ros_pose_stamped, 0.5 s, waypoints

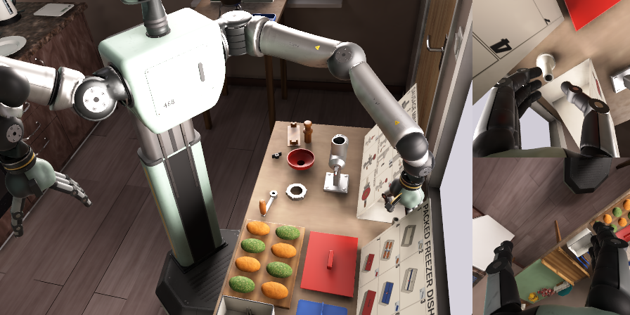R 310 -453 475, 0 0 -100, 0 100 0, 126, tips 0 -75 145, 23 74 147, 0 74 147, -23 74 147. L 634 360 116, -12 1 -99, -99 -2 12, 31, tips 0 25 145, 23 -24 146, 0 -24 147, -23 -23 147. Base. Camera 1093 -428 1154, -64 37 -67, 59 80 -11
right_pose: {position: {x: 0.3098, y: -0.4532, z: 0.4748}, orientation: {x: 0.000, y: -1.000, z: -0.001, w: 0.001}}
right_gripper: {position: 0.1261}
right_thumb: {thumb_x: 0.0000, thumb_y: -0.0753, thumb_z: 0.1451}
right_index: {index_x: 0.0230, index_y: 0.0736, index_z: 0.1467}
right_middle: {middle_x: 0.0000, middle_y: 0.0736, middle_z: 0.1467}
right_ring: {ring_x: -0.0230, ring_y: 0.0736, ring_z: 0.1467}
left_pose: {position: {x: 0.6342, y: 0.3602, z: 0.1158}, orientation: {x: 0.714, y: -0.697, z: -0.045, w: 0.038}}
left_gripper: {position: 0.0313}
left_thumb: {thumb_x: 0.0000, thumb_y: 0.0255, thumb_z: 0.1449}
left_index: {index_x: 0.0230, index_y: -0.0237, index_z: 0.1465}
left_middle: {middle_x: 0.0000, middle_y: -0.0235, middle_z: 0.1467}
left_ring: {ring_x: -0.0230, ring_y: -0.0235, ring_z: 0.1466}
base: {forward: 0.0000, left: 0.0000, turn_left: 0.000}

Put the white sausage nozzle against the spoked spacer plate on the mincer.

right_pose: {position: {x: 0.3099, y: -0.4529, z: 0.4749}, orientation: {x: 0.000, y: -1.000, z: 0.000, w: 0.000}}
left_pose: {position: {x: 0.6392, y: 0.3502, z: 0.0696}, orientation: {x: 0.730, y: -0.683, z: 0.017, w: 0.014}}
left_thumb: {thumb_x: 0.0000, thumb_y: 0.0245, thumb_z: 0.1450}
left_index: {index_x: 0.0230, index_y: -0.0240, index_z: 0.1464}
left_middle: {middle_x: 0.0000, middle_y: -0.0226, middle_z: 0.1467}
left_ring: {ring_x: -0.0230, ring_y: -0.0225, ring_z: 0.1465}
base: {forward: 0.0000, left: 0.0001, turn_left: 0.000}
